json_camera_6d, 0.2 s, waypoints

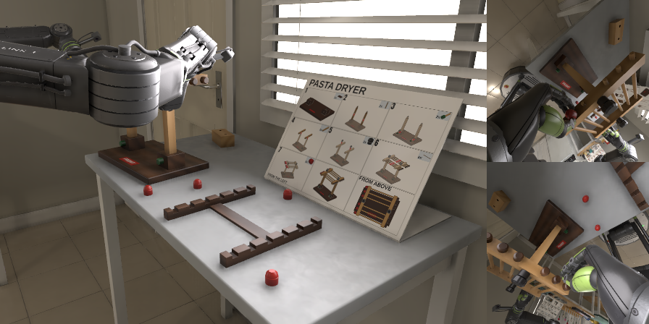R -212 -176 966, -67 -24 70, 0 95 32, 0, tips 15 46 123, 23 51 126, 5 49 124, -10 43 56, -22 42 51. L -429 -261 1199, 66 28 -70, -11 -89 -45, 13, tips 15 -32 123, 24 -60 125, 7 -60 125, -10 -43 56, -22 -41 51. Base. Camera 401, 0 -95 -33
{"right": {"position": [-0.212, -0.176, 0.966], "rotation": [0.741, -0.214, 0.636, -0.003, 0.947, 0.322], "gripper": 0.000, "thumb": [0.015, 0.046, 0.123], "index": [0.023, 0.051, 0.126], "middle": [0.005, 0.049, 0.124], "ring": [-0.010, 0.043, 0.056], "little": [-0.022, 0.042, 0.051]}, "left": {"position": [-0.429, -0.261, 1.199], "rotation": [0.747, -0.373, 0.550, -0.109, -0.885, -0.452], "gripper": 0.013, "thumb": [0.015, -0.032, 0.123], "index": [0.024, -0.060, 0.125], "middle": [0.007, -0.060, 0.125], "ring": [-0.010, -0.043, 0.056], "little": [-0.022, -0.041, 0.051]}, "base": [0.000, 0.000, 0.000]}

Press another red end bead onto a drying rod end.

{"right": {"position": [-0.212, -0.176, 0.966], "rotation": [0.742, -0.214, 0.636, -0.002, 0.947, 0.322], "gripper": 0.000, "thumb": [0.017, 0.061, 0.116], "index": [0.021, 0.041, 0.121], "middle": [0.005, 0.041, 0.120], "ring": [-0.010, 0.043, 0.056], "little": [-0.021, 0.042, 0.051]}, "left": {"position": [-0.431, -0.261, 1.200], "rotation": [0.746, -0.374, 0.550, -0.109, -0.885, -0.453], "gripper": 0.000, "thumb": [0.016, -0.048, 0.118], "index": [0.021, -0.052, 0.123], "middle": [0.006, -0.052, 0.121], "ring": [-0.010, -0.043, 0.056], "little": [-0.022, -0.041, 0.051]}, "base": [0.000, 0.000, 0.000]}
